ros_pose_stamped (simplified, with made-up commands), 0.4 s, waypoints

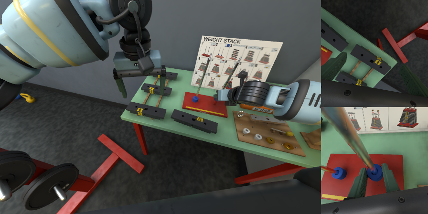R 589 -366 82, 70 -10 -71, -14 -99 0, 30. L 488 13 237, 0 0 -100, 0 100 0, 110. Base. Head -7 49. Camera 216 -10 468, 65 -8 -75, -12 -99 0
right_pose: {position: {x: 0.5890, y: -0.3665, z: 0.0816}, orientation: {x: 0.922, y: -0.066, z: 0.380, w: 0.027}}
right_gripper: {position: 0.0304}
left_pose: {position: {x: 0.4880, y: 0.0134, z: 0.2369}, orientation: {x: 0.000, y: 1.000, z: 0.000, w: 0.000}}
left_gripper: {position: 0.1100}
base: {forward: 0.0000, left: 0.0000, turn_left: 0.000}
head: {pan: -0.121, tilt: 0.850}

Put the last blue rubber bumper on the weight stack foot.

right_pose: {position: {x: 0.5887, y: -0.3665, z: 0.0443}, orientation: {x: 0.922, y: -0.060, z: 0.381, w: 0.027}}
right_gripper: {position: 0.0000}
left_pose: {position: {x: 0.4879, y: 0.0138, z: 0.2369}, orientation: {x: 0.000, y: 1.000, z: 0.000, w: 0.000}}
